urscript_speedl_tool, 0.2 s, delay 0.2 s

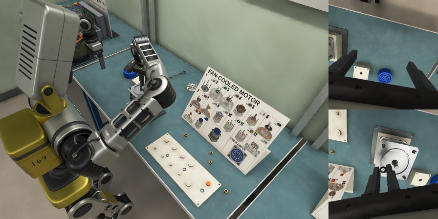R -93 646 769, 0 100 0, -90 0 44, 15. L -351 637 939, 0 100 0, -64 0 77, 110. Base. Camera 863, 0 73 68, 100 0 0

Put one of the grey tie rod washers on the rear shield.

speedl(in_tool([-0.097, 0.065, 0.035, 0.01, -0.03, -0.23]), a=5) # right
rq_move(233) # right
speedl(in_tool([0.000, 0.000, 0.000, 0.00, 0.00, 0.00]), a=5) # left
rq_move(0) # left
set_base([0.000, 0.000, 0.00])
